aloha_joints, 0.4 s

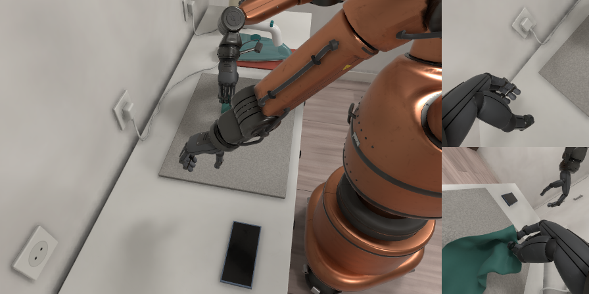R joints 25 88 64 63 -48 59 -73, 560 16 117, -2 15 -99, -9 98 15, 0, tips 17 48 99, 17 61 105, 2 42 105, -11 48 102. L joints 11 37 -9 102 15 0 -38, 558 299 181, -1 0 -100, -100 1 1, 41, tips 12 -12 104, 18 -66 106, 4 -65 105, -11 -66 102. Torso joints 195. Camera 415 685 730, 17 -61 -77, -97 -22 -3
[0.188, 0.649, -0.160, 1.782, 0.260, 0.006, -0.663, 0.50, 0.012, -0.012, 0.104, 0.018, -0.066, 0.106, 0.004, -0.065, 0.105, -0.011, -0.066, 0.102, 0.438, 1.539, 1.114, 1.099, -0.846, 1.031, -1.266, 0.00, 0.017, 0.048, 0.099, 0.017, 0.061, 0.105, 0.002, 0.042, 0.105, -0.011, 0.048, 0.102, 0.195]

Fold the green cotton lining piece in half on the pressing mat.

[0.189, 0.650, -0.160, 1.782, 0.260, 0.006, -0.663, 0.50, 0.012, -0.013, 0.104, 0.018, -0.066, 0.106, 0.004, -0.066, 0.105, -0.011, -0.067, 0.103, 0.427, 1.545, 1.107, 1.092, -0.848, 1.024, -1.261, 0.00, 0.017, 0.062, 0.090, 0.017, 0.046, 0.101, 0.004, 0.035, 0.100, -0.011, 0.048, 0.102, 0.195]
